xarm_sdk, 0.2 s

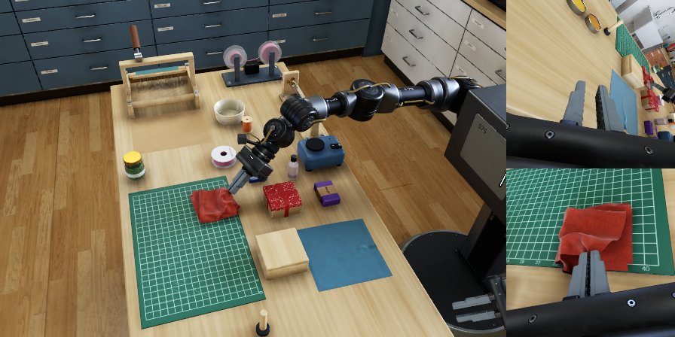R 880 -121 866, 72 25 -64, 27 -96 -7, 3. L 511 423 929, 86 -27 -43, 4 -81 59, 16. Camera 1067 797 1816, -19 -71 -68, -97 26 0
right.set_servo_cartesian([879.7, -121.3, 866.0, -174.0, -49.7, 11.3])
right.set_gripper_position(20)
left.set_servo_cartesian([510.9, 422.5, 929.4, 126.2, -43.4, 46.2])
left.set_gripper_position(122)

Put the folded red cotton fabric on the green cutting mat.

right.set_servo_cartesian([891.2, -136.1, 873.3, -177.2, -53.1, 17.7])
right.set_gripper_position(38)
left.set_servo_cartesian([511.0, 422.9, 929.0, 126.2, -43.3, 46.2])
